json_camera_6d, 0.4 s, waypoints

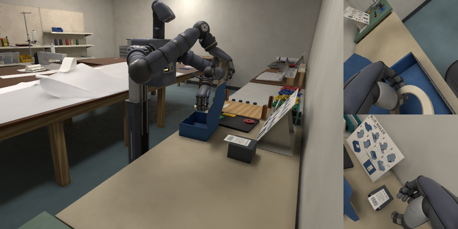R 221 -167 1001, -3 94 34, 100 6 -8, 31, tips 15 24 124, 21 70 125, 4 70 126, -13 71 121, -28 72 109. L 168 -41 1333, -2 92 38, 44 -34 83, 10, tips 15 -33 125, 20 -59 126, 4 -58 125, -12 -52 122, -28 -55 109. Base. Camera 1347, 3 -94 -34
{"right": {"position": [0.221, -0.167, 1.001], "rotation": [0.093, -0.332, 0.939, 0.995, 0.063, -0.076], "gripper": 0.031, "thumb": [0.015, 0.024, 0.124], "index": [0.021, 0.070, 0.125], "middle": [0.004, 0.070, 0.126], "ring": [-0.013, 0.071, 0.121], "little": [-0.028, 0.072, 0.109]}, "left": {"position": [0.168, -0.041, 1.333], "rotation": [-0.899, -0.180, 0.398, 0.437, -0.335, 0.835], "gripper": 0.010, "thumb": [0.015, -0.033, 0.125], "index": [0.020, -0.059, 0.126], "middle": [0.004, -0.058, 0.125], "ring": [-0.012, -0.052, 0.122], "little": [-0.028, -0.055, 0.109]}, "base": [0.000, 0.000, 0.000]}

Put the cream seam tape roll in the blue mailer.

{"right": {"position": [0.220, -0.167, 1.000], "rotation": [0.093, -0.332, 0.939, 0.995, 0.063, -0.076], "gripper": 0.031, "thumb": [0.015, 0.024, 0.124], "index": [0.021, 0.070, 0.125], "middle": [0.004, 0.070, 0.126], "ring": [-0.012, 0.071, 0.121], "little": [-0.028, 0.072, 0.109]}, "left": {"position": [0.162, 0.048, 1.364], "rotation": [-0.897, -0.178, 0.405, 0.441, -0.283, 0.852], "gripper": 0.000, "thumb": [0.016, -0.051, 0.119], "index": [0.020, -0.048, 0.122], "middle": [0.004, -0.053, 0.123], "ring": [-0.013, -0.051, 0.121], "little": [-0.028, -0.056, 0.109]}, "base": [0.000, 0.000, -0.001]}
